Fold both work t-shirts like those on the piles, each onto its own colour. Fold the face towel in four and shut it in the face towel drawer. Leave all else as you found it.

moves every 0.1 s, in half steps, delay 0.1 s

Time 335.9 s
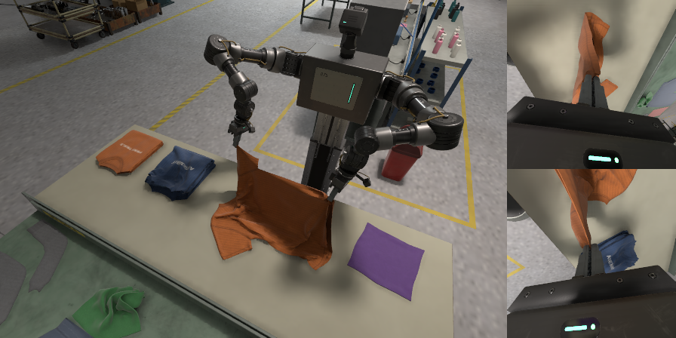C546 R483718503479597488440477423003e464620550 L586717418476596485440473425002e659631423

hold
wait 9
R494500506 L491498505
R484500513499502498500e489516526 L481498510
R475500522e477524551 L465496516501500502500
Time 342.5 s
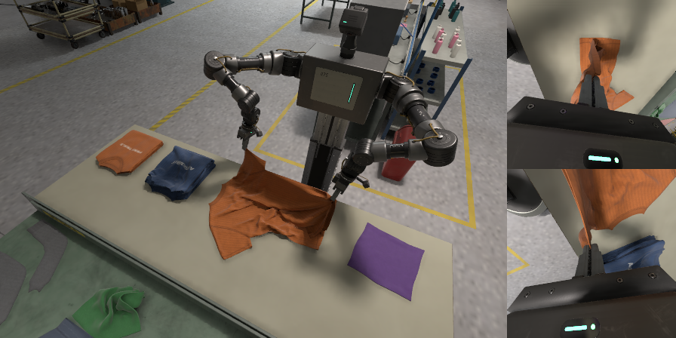C546 R496740520486599491444485419003e460640551 L601744439477597489445478419002e666649421

R528520506504498500500 L543538522502496499500
R531520506504496500500 L543538522501496497500
R529520507504496500500 L543540525501496497500
R527520508504496500500 L541540526502496499500
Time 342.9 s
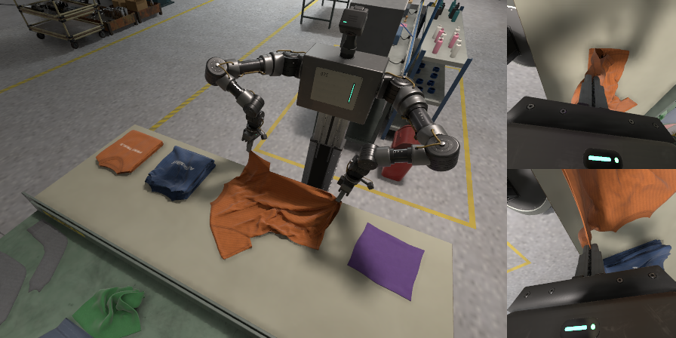C546 R502744522486599494446487417003e463643543 L610752444479597489447480417002e671656422

R524518507504496500500 L539538527502496499500
R525518509505496497500 L540538529504496498500
R524518510 L538538530504496498500
R524520512504498498500 L537538530504494498500e524532507
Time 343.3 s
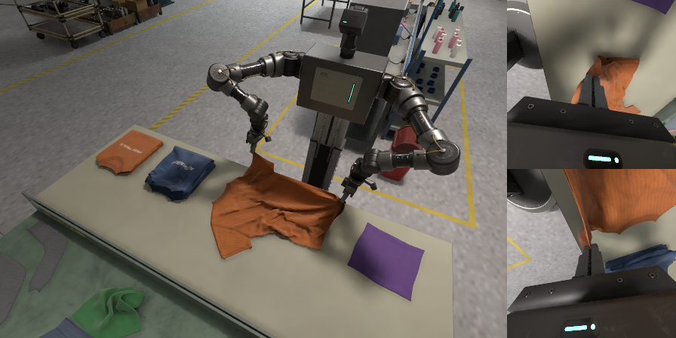C546 R506747523487599496447490416003e465647537 L617759449480598491449482416002e677663424

R523520513504496500500 L535536531e520528508
R523520513504496500500 L534536534504496498500
R521520514504496498500 L533538537506496499500
R521518514504496498500 L531538538506494499500
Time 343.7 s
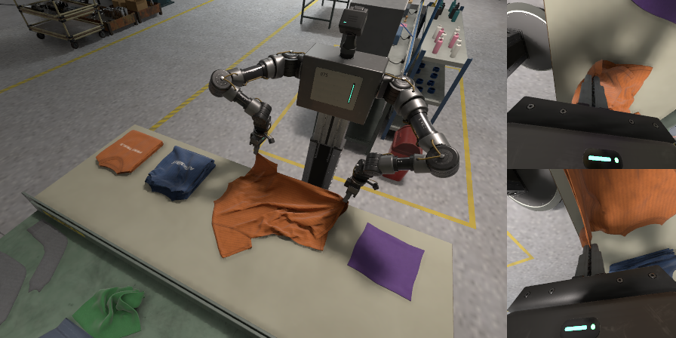C546 R511752526488599499450492414003e468652532 L624767456481598493452484414002e681669426

R519518515505496497500e511514483 L532538539505494497500
R517518516 L530534536505496497500
R515516515504498498500 L525530530505496497500
R510510510 L517522523
